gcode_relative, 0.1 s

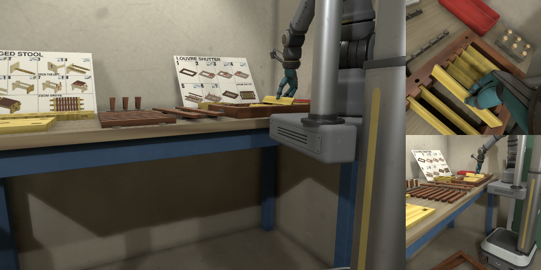R 379 63 856, 6 56 -83, 24 -81 -53, 1, tips 13 32 105, 18 46 105, 3 46 106. Base. Camera -605 500 893, 98 -13 -17, -14 -99 -2

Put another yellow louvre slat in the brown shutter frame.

G91 G1 X-0.7 Y0.7 Z-0.8 A-0.2 B0.3 C0.6 S0.0
